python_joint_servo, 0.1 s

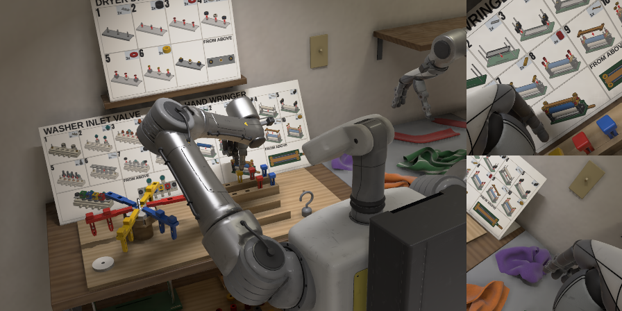R joints 154 118 -122 98 -82 85 -172, 460 -514 250, 0 0 -100, 100 0 0, 104, tips 9 -10 133, 25 112 135, 7 113 135, -11 113 131. L joints 119 35 -106 96 81 -55 86, 705 -51 108, -1 0 -100, -99 12 1, 14, tips 15 -29 134, 16 -72 136, 7 -47 80, -11 -44 71. Torso joints 539. Base. Camera -627 596 826, 82 -39 -42, -46 -89 -8
right.servo_j([2.696, 2.056, -2.135, 1.703, -1.429, 1.478, -3.007])
right.gripper.move(0.104)
right.move_thumb(0.009, -0.010, 0.133)
right.move_index(0.025, 0.112, 0.135)
right.move_middle(0.007, 0.113, 0.135)
right.move_ring(-0.011, 0.113, 0.131)
left.servo_j([2.078, 0.610, -1.851, 1.684, 1.420, -0.957, 1.495])
left.gripper.move(0.014)
left.move_thumb(0.015, -0.029, 0.134)
left.move_index(0.016, -0.072, 0.136)
left.move_middle(0.007, -0.047, 0.080)
left.move_ring(-0.011, -0.044, 0.071)
torso.move(0.539)
base.move(0.000, 0.000, 0.000)

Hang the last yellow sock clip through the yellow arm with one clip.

right.servo_j([2.697, 2.057, -2.133, 1.704, -1.429, 1.479, -3.006])
left.servo_j([2.064, 0.598, -1.877, 1.696, 1.381, -0.936, 1.540])
left.move_index(0.016, -0.072, 0.135)
